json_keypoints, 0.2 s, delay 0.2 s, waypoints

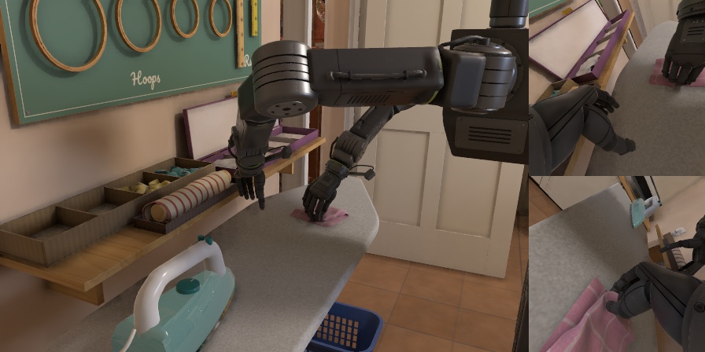R 430 -22 901, 24 -4 -97, 17 99 0, 9, tips 13 27 104, 17 49 105, 3 50 105, -10 49 102, -23 48 92. L 525 125 977, -11 -9 -99, -67 74 1, 60, tips 13 -3 105, 18 -76 105, 3 -76 105, -11 -76 102, -23 -75 92. Base. Camera -9 1013 1366, 48 -82 -30, -86 -50 0
{"right": {"points": [400.9, -17.5, 1017.1, 427.3, -36.6, 900.6, 432.2, -7.6, 900.7], "thumb": [12.8, 27.3, 104.1], "index": [17.4, 49.1, 105.5], "middle": [3.3, 49.6, 105.1], "ring": [-10.2, 48.5, 102.0], "little": [-23.2, 48.4, 91.9]}, "left": {"points": [537.6, 136.2, 1095.6, 498.0, 154.9, 977.0, 551.4, 95.9, 976.6], "thumb": [12.7, -3.4, 104.5], "index": [17.6, -75.5, 105.5], "middle": [3.3, -75.6, 105.2], "ring": [-10.7, -76.1, 102.1], "little": [-22.9, -75.3, 91.6]}, "base": [0.0, 0.0, 0.000]}

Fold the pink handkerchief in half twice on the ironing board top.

{"right": {"points": [401.5, -18.4, 1016.8, 428.7, -33.0, 900.4, 432.1, -13.3, 900.4], "thumb": [12.9, 32.6, 104.1], "index": [17.4, 40.1, 104.2], "middle": [3.3, 41.6, 105.2], "ring": [-10.2, 40.7, 102.1], "little": [-23.1, 40.6, 91.9]}, "left": {"points": [537.3, 137.0, 1095.3, 498.3, 155.4, 976.6, 551.3, 96.9, 976.3], "thumb": [12.8, -3.6, 104.5], "middle": [3.3, -76.0, 105.4], "ring": [-10.8, -75.9, 102.1], "little": [-22.9, -77.0, 90.9]}, "base": [0.1, -0.2, 0.000]}
